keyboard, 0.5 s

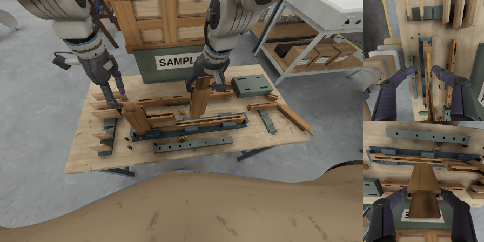R 72 320 301, -5 98 20, -99 -2 -17, 52, tips 0 -36 146, 0 34 147. L -189 297 245, -2 100 0, -12 0 99, 37, tips 0 27 146, 0 -26 146. Base. Camera 609, 0 88 48, 100 0 0

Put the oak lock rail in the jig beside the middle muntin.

R> a48 f7 s13 i1 e1 j1 x15 L> a1 x1
